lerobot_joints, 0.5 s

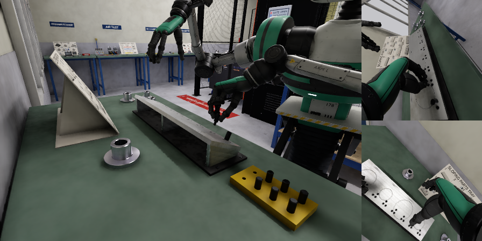R joints 8 66 44 123 77 -105 17, 380 -421 253, -2 1 -100, 100 -1 -2, 96, tips 15 -12 123, 21 106 124, 4 106 125, -13 107 122, -28 104 102. L joints 82 7 -84 110 47 -61 7, 362 -220 93, 42 -9 -90, 4 100 -8, 5, tips 15 -35 124, 24 -54 125, 6 -57 126, -10 -42 58, -21 -41 53. Torso joints 232. Base. Camera 845 76 307, -67 -64 -38, -69 72 1
{"right_j1.pos": 8.4, "right_j2.pos": 66.2, "right_j3.pos": 44.3, "right_j4.pos": 123.1, "right_j5.pos": 77.3, "right_j6.pos": -105.2, "right_j7.pos": 16.7, "right_grip.pos": 100, "right_thumb_x.pos": 15.0, "right_thumb_y.pos": -12.1, "right_thumb_z.pos": 123.1, "right_index_x.pos": 21.1, "right_index_y.pos": 105.7, "right_index_z.pos": 124.2, "right_middle_x.pos": 4.0, "right_middle_y.pos": 106.3, "right_middle_z.pos": 125.3, "right_ring_x.pos": -12.5, "right_ring_y.pos": 106.7, "right_ring_z.pos": 121.6, "right_little_x.pos": -28.1, "right_little_y.pos": 104.4, "right_little_z.pos": 102.2, "left_j1.pos": 82.0, "left_j2.pos": 6.6, "left_j3.pos": -83.8, "left_j4.pos": 109.8, "left_j5.pos": 46.6, "left_j6.pos": -61.2, "left_j7.pos": 6.8, "left_grip.pos": 6, "left_thumb_x.pos": 15.1, "left_thumb_y.pos": -35.2, "left_thumb_z.pos": 124.3, "left_index_x.pos": 23.9, "left_index_y.pos": -53.8, "left_index_z.pos": 125.0, "left_middle_x.pos": 6.1, "left_middle_y.pos": -57.4, "left_middle_z.pos": 125.5, "left_ring_x.pos": -10.2, "left_ring_y.pos": -42.3, "left_ring_z.pos": 58.0, "left_little_x.pos": -21.3, "left_little_y.pos": -40.6, "left_little_z.pos": 52.5, "t1.pos": 231.9, "forward.pos": 0.0, "left.pos": 0.0, "turn_left.pos": 0.0}

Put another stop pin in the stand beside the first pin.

{"right_j1.pos": 8.4, "right_j2.pos": 66.2, "right_j3.pos": 44.3, "right_j4.pos": 123.1, "right_j5.pos": 77.3, "right_j6.pos": -105.2, "right_j7.pos": 16.7, "right_grip.pos": 100, "right_thumb_x.pos": 14.9, "right_thumb_y.pos": -12.0, "right_thumb_z.pos": 123.1, "right_index_x.pos": 21.1, "right_index_y.pos": 105.6, "right_index_z.pos": 124.2, "right_middle_x.pos": 3.9, "right_middle_y.pos": 106.3, "right_middle_z.pos": 125.3, "right_ring_x.pos": -12.6, "right_ring_y.pos": 106.7, "right_ring_z.pos": 121.6, "right_little_x.pos": -28.2, "right_little_y.pos": 104.3, "right_little_z.pos": 102.2, "left_j1.pos": 81.6, "left_j2.pos": 7.0, "left_j3.pos": -84.2, "left_j4.pos": 109.6, "left_j5.pos": 46.3, "left_j6.pos": -60.5, "left_j7.pos": 6.4, "left_grip.pos": 0, "left_thumb_x.pos": 14.3, "left_thumb_y.pos": -42.2, "left_thumb_z.pos": 122.3, "left_index_x.pos": 23.2, "left_index_y.pos": -52.4, "left_index_z.pos": 124.6, "left_middle_x.pos": 5.9, "left_middle_y.pos": -51.7, "left_middle_z.pos": 122.8, "left_ring_x.pos": -10.5, "left_ring_y.pos": -41.7, "left_ring_z.pos": 58.7, "left_little_x.pos": -21.2, "left_little_y.pos": -40.6, "left_little_z.pos": 52.8, "t1.pos": 231.9, "forward.pos": 0.0, "left.pos": 0.0, "turn_left.pos": 0.0}
